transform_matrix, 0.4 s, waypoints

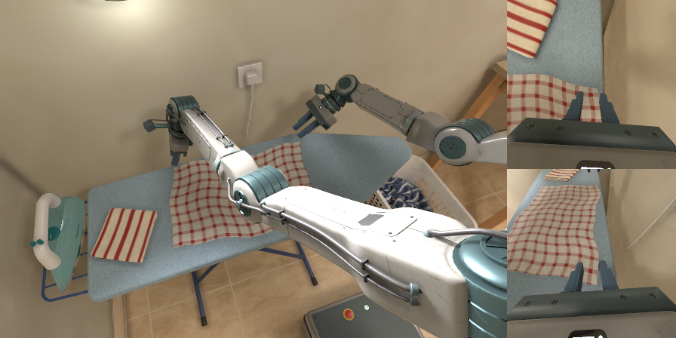R 712 136 952, -2 77 -64, 100 2 0, 28. L 735 563 955, 3 34 -94, 99 -11 0, 28. Camera 98 486 1714, 55 -16 -82, -31 -95 -2
right matrix: -0.015 1.000 -0.019 0.712 0.644 0.024 0.765 0.136 0.765 -0.001 -0.644 0.952; gripper: 0.028
left matrix: 0.102 0.994 0.035 0.735 0.934 -0.108 0.341 0.563 0.343 -0.002 -0.939 0.955; gripper: 0.028

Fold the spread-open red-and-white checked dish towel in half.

right matrix: -0.015 1.000 -0.019 0.712 0.643 0.024 0.765 0.135 0.765 -0.001 -0.644 0.909
left matrix: 0.102 0.994 0.035 0.739 0.934 -0.108 0.341 0.567 0.343 -0.003 -0.939 0.910
